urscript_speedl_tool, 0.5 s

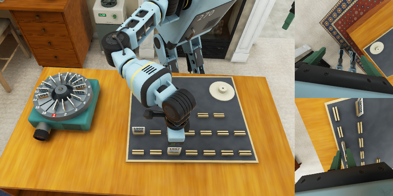R 85 699 350, 0 100 0, -1 0 100, 17. L 606 534 802, 0 100 0, -83 0 -56, 110. Base. Camera 818, 0 80 60, 100 0 0

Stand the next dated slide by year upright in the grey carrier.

speedl(in_tool([-0.025, -0.008, 0.064, 0.00, 0.00, 0.01]), a=5) # right
rq_move(216) # right
speedl(in_tool([0.000, 0.000, 0.000, 0.00, 0.00, 0.00]), a=5) # left
rq_move(0) # left
set_base([0.000, 0.000, 0.000])
